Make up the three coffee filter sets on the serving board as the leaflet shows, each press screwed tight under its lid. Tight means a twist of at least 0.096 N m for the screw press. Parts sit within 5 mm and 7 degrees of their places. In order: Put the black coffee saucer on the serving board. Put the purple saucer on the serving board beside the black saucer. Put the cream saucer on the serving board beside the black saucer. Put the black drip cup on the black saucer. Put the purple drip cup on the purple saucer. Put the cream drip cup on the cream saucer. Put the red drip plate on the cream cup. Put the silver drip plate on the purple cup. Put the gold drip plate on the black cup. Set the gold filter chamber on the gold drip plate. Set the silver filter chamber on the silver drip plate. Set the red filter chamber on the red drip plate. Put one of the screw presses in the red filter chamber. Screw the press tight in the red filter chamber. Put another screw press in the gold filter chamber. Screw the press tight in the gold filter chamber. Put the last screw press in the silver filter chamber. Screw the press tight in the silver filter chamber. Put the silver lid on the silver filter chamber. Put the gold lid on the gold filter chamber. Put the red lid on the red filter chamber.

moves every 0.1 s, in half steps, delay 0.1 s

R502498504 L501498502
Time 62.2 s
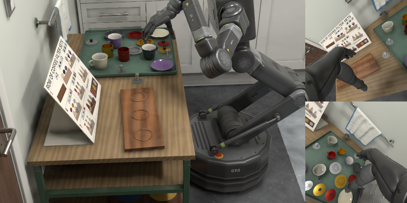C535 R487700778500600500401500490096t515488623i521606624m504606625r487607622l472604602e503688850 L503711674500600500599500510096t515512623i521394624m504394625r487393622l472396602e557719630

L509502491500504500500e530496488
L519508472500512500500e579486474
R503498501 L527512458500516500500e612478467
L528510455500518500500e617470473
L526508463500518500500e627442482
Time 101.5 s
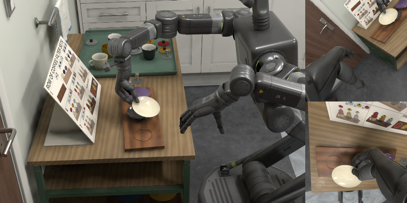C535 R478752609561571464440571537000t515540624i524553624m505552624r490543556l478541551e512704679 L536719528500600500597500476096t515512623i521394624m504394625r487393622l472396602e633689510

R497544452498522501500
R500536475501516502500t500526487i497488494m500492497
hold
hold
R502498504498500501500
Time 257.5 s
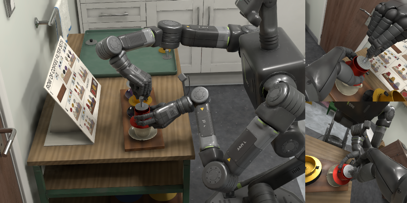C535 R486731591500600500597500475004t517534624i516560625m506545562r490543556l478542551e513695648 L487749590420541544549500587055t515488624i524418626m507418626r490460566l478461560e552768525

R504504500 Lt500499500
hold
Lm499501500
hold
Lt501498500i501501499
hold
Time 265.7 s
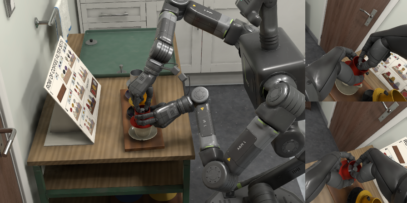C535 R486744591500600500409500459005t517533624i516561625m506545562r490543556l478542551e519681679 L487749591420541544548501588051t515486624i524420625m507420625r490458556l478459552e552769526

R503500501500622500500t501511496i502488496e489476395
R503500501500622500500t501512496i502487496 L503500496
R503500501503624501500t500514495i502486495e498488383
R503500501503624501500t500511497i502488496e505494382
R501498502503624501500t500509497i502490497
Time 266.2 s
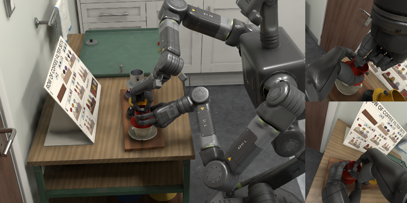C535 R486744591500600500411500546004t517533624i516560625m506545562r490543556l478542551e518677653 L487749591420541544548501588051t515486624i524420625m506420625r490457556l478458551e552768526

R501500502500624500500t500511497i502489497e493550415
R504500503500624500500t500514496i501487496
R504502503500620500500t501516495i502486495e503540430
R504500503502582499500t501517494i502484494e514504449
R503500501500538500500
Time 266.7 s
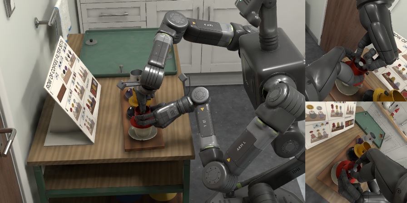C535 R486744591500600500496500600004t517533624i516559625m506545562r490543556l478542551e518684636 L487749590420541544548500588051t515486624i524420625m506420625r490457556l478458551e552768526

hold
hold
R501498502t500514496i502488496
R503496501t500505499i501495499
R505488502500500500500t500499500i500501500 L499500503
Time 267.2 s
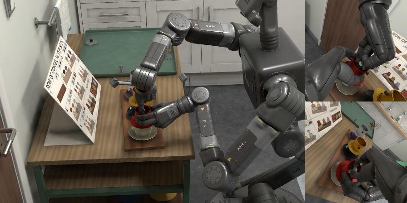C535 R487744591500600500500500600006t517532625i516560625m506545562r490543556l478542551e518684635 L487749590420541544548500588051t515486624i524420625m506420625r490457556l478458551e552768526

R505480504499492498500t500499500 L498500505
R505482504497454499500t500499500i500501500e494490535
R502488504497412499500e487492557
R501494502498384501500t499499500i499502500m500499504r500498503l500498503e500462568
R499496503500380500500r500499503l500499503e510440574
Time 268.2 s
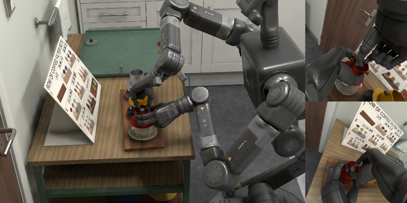C535 R487741592500600501400500509008t515530625i515563625m507544570r490542562l478540557e518675667 L487749591420541544548501588051t515486624i524420625m506420625r490457556l478458551e553768526

R503498501499380498500m500500502r500500502e509536606
R503498501498386501500m500500502r500500502l500500501
R501496502498394501500m500500502
R500496500497402499500m500500502r500499501
R500498500499406498500r500499501l501499501e499544532 Lt500470493m500514497
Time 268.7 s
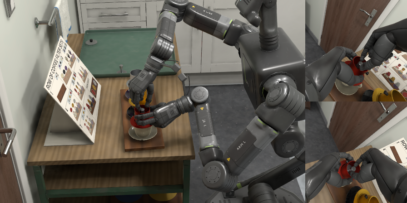C535 R487741592500600501438501421008t515531625i515563625m507543573r490541565l478540559e520685687 L487749591420541544548501588051t515486624i524420625m506420625r490457556l478458551e552769526

R500498500497410499500
R498498501497410499500e488548499
R498500501499406498500
R500498500500402500500
R502498499500392500500e473550437
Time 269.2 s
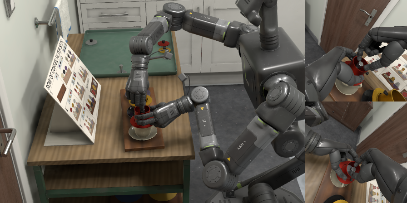C535 R486741592500600501502501400008t515531625i515563625m507543574r490540566l479539559e517697685 L487750591420541544548501588051t515486624i524420625m507420625r490457556l478458551e552769526

R504498498500384500500
R504498498500378500500
R502498499500378500500e481508376
R502498499500376500500
R502500499501390502500
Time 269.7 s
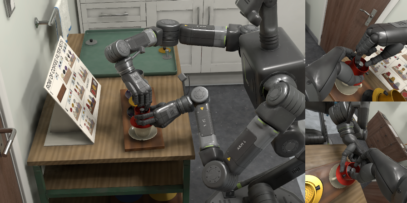C535 R487741592500600499584499446008t515531625i515563625m507543574r490540566l479539559e512702661 L487749591420541544548500588051t515486624i524420625m507420625r490457556l478458551e552768526

R502508499501430502500
R501514502503472501500
R500512504
R501506502
hold
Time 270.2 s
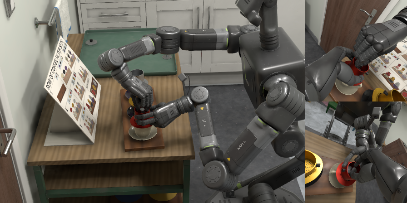C535 R487743592500600500597500474009t515530625i515563625m507543574r490540566l479539559e512703651 L487749591420541544548500588051t515486624i524420625m507420625r490457556l478458551e552768526

hold
R500498500501500502500
R500500500i500498500
R500502500i501495500
hold
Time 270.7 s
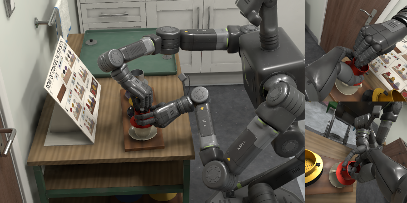C535 R486743592500600500597500474008t515530625i515562625m507543574r490540566l479539559e512703650 L487749591420541544548500588051t515486624i524420625m507420625r490457556l478458551e552768526

Ri500497500
R501500502500508500500t500506498i500496498
R501500502500544500500t500511497i501492497m500500497r500500497l500500498e497500549
R499502503500586500500t501514496i502488496l501500497
R499500503498614501500i502487496m500500497r500500497e505502627 L501498502
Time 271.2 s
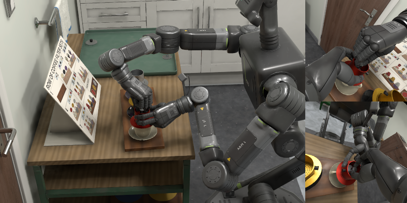C535 R486744592499600501582501443004t514533624i516560625m507544571r490540564l479539557e511703658 L487750591420541544548500588051t515485624i524420625m507420625r490457556l478458551e552769526

R501498502498624501500t503513496m500500497r500500497l501501497 L501498502500500500500
R503498501498626501500i502486495m500500497r500500497
R503500501498622501500m500500497l500500498e526470604
R502498499497612499500i502487495m500500497r500500497l500500498e528444578
R501498502497604499500
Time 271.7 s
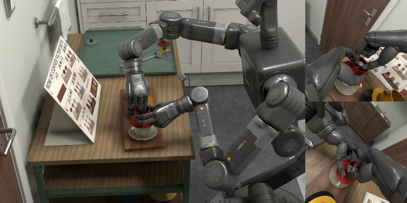C535 R486744592500600501507501400004t514533624i516560625m507544568r490540560l479540554e516698684 L487749591420541544548500588051t515485624i524420625m507419625r490457556l478458551e552769526

R503498501498596501500m500500497r500501497l500501498e526426531
R503498501498590501500
R503498501500588500500i502487496m500500497r500501498l500501498
R503500501500588500500e507450478
R503500501501592502500e493488470 Le500502500
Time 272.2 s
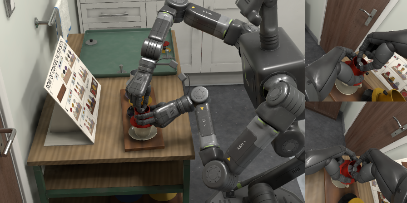C535 R486744592501600500437501423004t514533624i516560625m507544564r490541557l478541551e521682686 L487749591420541544548500588051t515486624i524420625m507420625r490457556l478458551e552769526

R503500501501598502500m500501499r500501499l500501499e482512458
R503500501501608502500
R503500501503618501500
R502500499503622501500r499501499e485478392
R502500499502624499500
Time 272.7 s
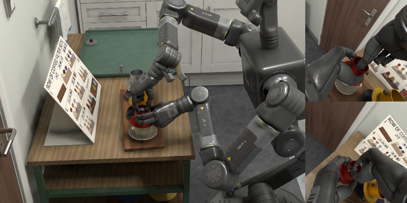C535 R486744592500600499400501510005t515533624i516560625m507545563r490542556l478542551e517681670 L487749591420541544548500588051t515486624i524420625m507420625r490457556l478458551e552769526

R501500502503624501500e497484381
R501500502503624501500e504490384
R503500501503624501500e508496393
R504500500502624499500e501532409
R503500501502622499500
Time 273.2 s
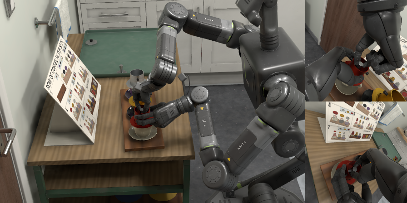C535 R486744592500600500457500590005t515533624i516560625m507545563r490543556l478542550e517681645 L487749591420541544548500588051t515486624i524420625m507420625r490457556l478458551e552769527

R503500501502614499500e509528432
R503498501500578500500
hold
hold
Rt502508498i501491497r500501500
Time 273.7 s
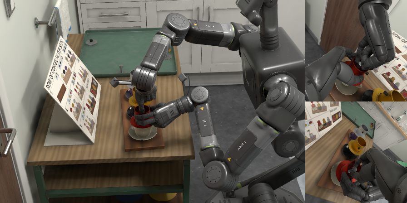C535 R486744592500600500500500600005t515533624i516560625m507545563r490543556l478542550e518685636 L487749591420541544548500588051t515486624i524420625m507420625r490457556l478458551e552768526

R503500501500500500500t502505499i501495498l500500501
Rm500500501r500500501
Rr500499502l501499502
R503498501t500503499i500497499r500500501l501500500
Rt499500500i500499500m500500499r500500499l500500499
R502490504t500499500i500501500m500500499e504488498 Lm500513498
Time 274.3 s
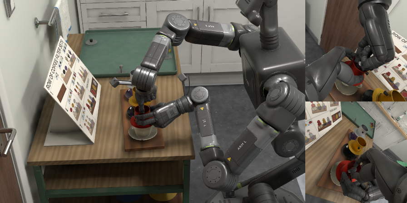C535 R486744592500600500500500600007t515531624i516561625m507545563r490543556l478542551e518685636 L487749591420541544548500588051t515485624i524420625m507419625r490457556l478458551e552768526

R503478505t500498500i500501500e505480497 L498498505
R503476505499476498500t500500499e502480517
R502482504499434498500t500501500e492490540
R500494504500396500500m500499505r500499504l501499504e495474562
R499496503501380502500i500501500m500499504l501499503e505452572
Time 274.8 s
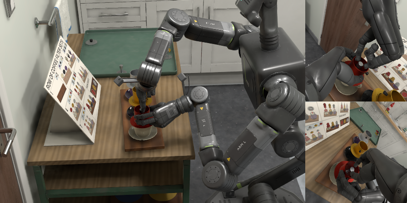C535 R487741592501600500464501593008t516531624i516562625m507545563r490542556l478541551e518681642 L486750591420541544548500588051t515485624i524420625m507419626r490457556l478458551e552769527

R502496504500376500500m499499508r500498507l501498506
R505500502500378500500r500500504l500499502
R501500502499380498500i499500500r500500504l501498503
R499498503498378501500m500500502r500500502l501499503 Lt502470493m499514498
R501498502498376501500m500500502r500499503
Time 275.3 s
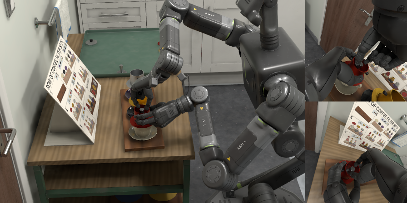C535 R486741592501600501402501519007t516531624i515563625m506543571r490541564l479539557e518676665 L486749591420541544548500588051t514485624i524420625m507419626r490457556l478458551e552768527

R503498501498378501500m500500502r500500502e509530613
R501498502500384500500m500500502r500500502l500500501
R501498502499392498500r500500501
R500498500499400498500
R500498500497406499500e502544542
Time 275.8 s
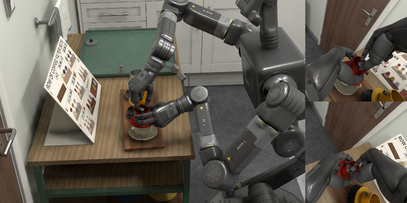C535 R486741593500600501427501432007t516531624i515563625m506543574r490540566l479539559e520684686 L486749592420541544548500588051t515485624i524420626m507419626r490457556l478458551e552768527

R498498501497408499500
R500498500499408498500e491548509
R500500500499406498500
R502498499500402500500e478552468
R502498499500394500500
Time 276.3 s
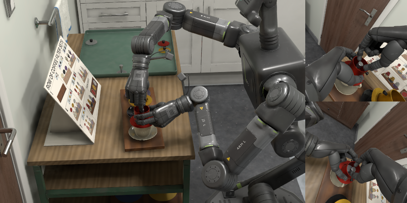C535 R486741593500600501495501400007t516531624i515563625m506543574r490540566l479539559e517696687 L486749592420541544548500588051t515485624i524420626m507419626r490457556l478458551e552769527

R502498499500386500500
R502500499500378500500e472532397
R501500497500378500500
R503498496500376500500 Lt503470493
R503500496500378500500e495492360
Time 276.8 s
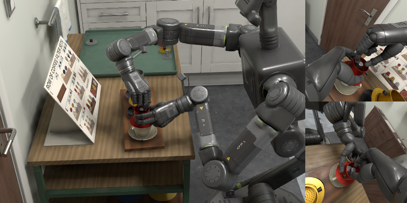C535 R486741592500600499585500448007t516531624i515563625m506543574r490540566l479539559e512703663 L486749592420541544548500588051t515485624i524420626m507419626r490457556l478458551e552769527

R502506499502412499500
R501512502503458501500
R500512504
R502508504t499499500
hold
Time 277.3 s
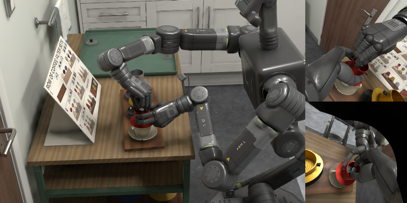C535 R486743592500600499597500474008t515530624i515563625m506543574r490540566l479539559e512702651 L486749592420541544548500588051t515485624i524420626m507419626r490457556l478458551e552769527

hold
R503498501t500501500
hold
R501498502
R500500500i500497501
R500502500
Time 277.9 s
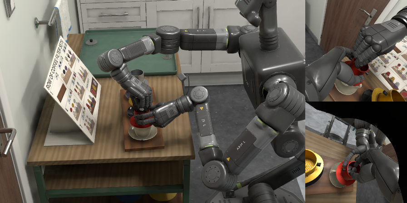C535 R486743592500600500597500474008t515530624i515562625m506543574r490540566l479539559e512702650 L486749591420541544548500588051t515485624i524420626m507419626r490457556l478458551e552769527

Ri501495500
hold
R503500501501516502500t500506499i501493498r500500499
R503500501501558502500t501512497i502488496m500500497r500500497l501501498
R503500501500598500500t501516495i502485494e500508609
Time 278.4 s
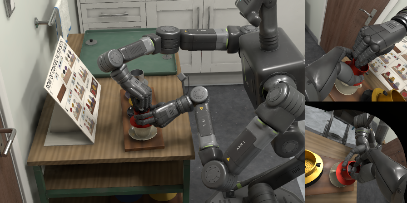C535 R486744592499600501592501461005t514531624i516559626m506543573r490540565l479539559e511703655 L486749591420541544548500588051t515485624i524420626m507419626r490457556l478458551e552769527

R502500504498618501500t502515495i502486495m500500497r500500497l501501497
R501498502498622501500t503516495i502486495m500500497r500500497e518492627
R501498502498624501500t504515496m500500497l500500498
R501498502497622499500m500500497r500500497l500500498e530460598
R502498499497610499500
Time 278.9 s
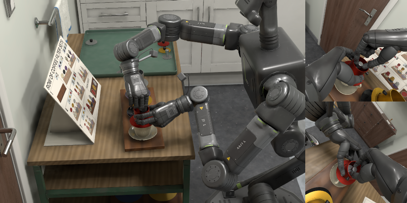C535 R486744592500600501510501400004t514532624i516559626m507544568r490540561l479540555e515700682 L486749592420541544548500588051t515485624i524420626m507419626r490457556l478458551e552768527

R502498499498600501500m500500497r500500497l500501498e527428547
R502498499498594501500
R501498502498588501500m500500497r500501497l500501498
R501498502498586501500
R503500501501590502500m500501498l500501498e504462478 Le501500502
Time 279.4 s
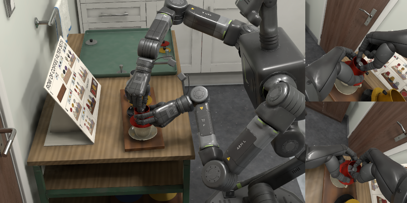C535 R486744592500600500446500416004t514532624i516559626m507544565r490541557l478541552e521684687 L486749592420541544548500588051t515485624i524420626m507419626r490457556l478458551e552769527

R504500500501596502500e488500465
R504500498501602502500t504514496m500501498r500501499e478516451
R502500499500610500500
R502500499502618499500e484476402
R502498499503624501500
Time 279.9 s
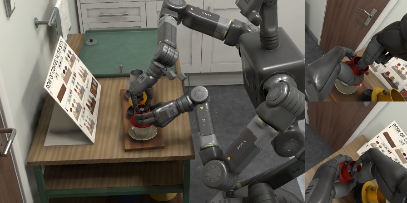C535 R486744592501600499400501496005t515533624i516560626m507545562r490542556l478542551e517682675 L486749592420541544548500588051t515485624i524420626m507419626r490457556l478458551e552769527

R504500498503626501500e494476378
R504500498503624501500e499486380
R504498500503622501500
R504498500502624499500e503514396
R504500500502624499500e499540410
